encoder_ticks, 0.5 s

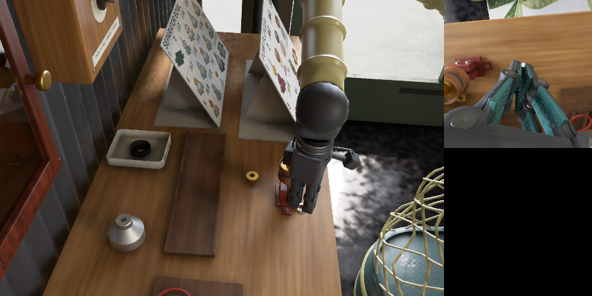R joints 114 2 71 93 -66 -72 -70, 637 230 919, 0 1 -100, 45 90 1, 4. Torso joints 530. Base. Camera 801 801 1585, 0 -74 -68, -100 -1 1
3347,2066,2852,3108,1301,1226,1250,4,530,0,0,2048

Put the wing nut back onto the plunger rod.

3383,2190,2876,3193,1309,1181,1106,0,530,0,0,2048
